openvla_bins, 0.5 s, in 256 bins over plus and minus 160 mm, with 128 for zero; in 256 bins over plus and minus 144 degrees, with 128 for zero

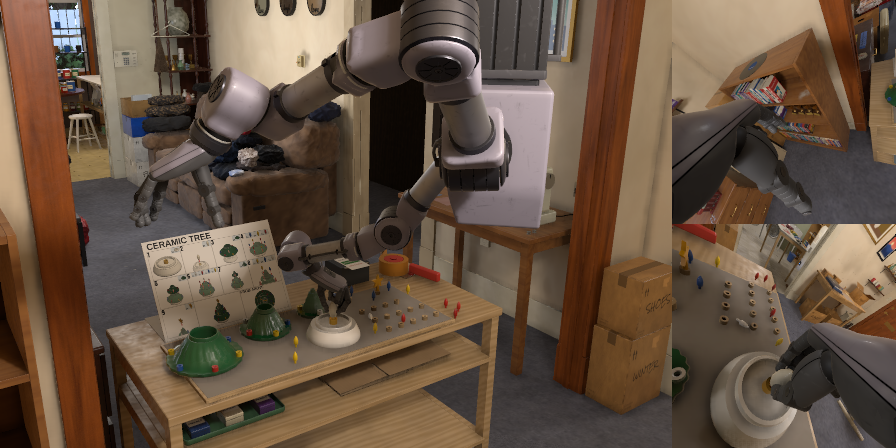R -8 243 1927, 0 95 31, 100 0 -1, 17, tips 15 30 124, 22 62 125, 5 62 125, -12 43 56, -28 40 51. L -244 -9 1065, 0 95 31, 98 7 -20, 96, tips 15 12 123, 26 -105 124, 5 -106 125, -16 -106 122, -40 -102 103. Base. Camera 1788, 0 -95 -31

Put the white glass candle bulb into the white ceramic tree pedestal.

128 128 128 128 128 128 91 127 112 131 130 144 130 128 141 130 128 127 131 128 127 131 128 128 128 128 128 128 255 128 128 128 128 128 128 128 128 128 128 128 128 128 128 128 128 128 128
